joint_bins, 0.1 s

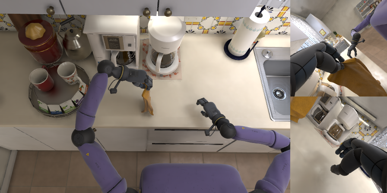R joints 93 48 -85 129 23 -63 74, 554 -108 53, 46 18 -87, 80 33 50, 36, tips 16 14 105, 26 66 106, 7 66 106. L joints 116 41 -77 66 144 -81 -54, 570 183 256, 0 -43 -90, 0 90 -43, 0, tips 16 -30 106, 26 -44 107, 7 -44 107. Torso joints 236. Camera 122 198 1114, 42 -1 -91, 1 -100 1

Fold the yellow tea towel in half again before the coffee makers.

127 128 127 127 127 129 128 111 128 128 128 128 128 128 128 128 128 124 120 139 126 119 128 136 0 128 128 128 128 128 128 128 128 128 130
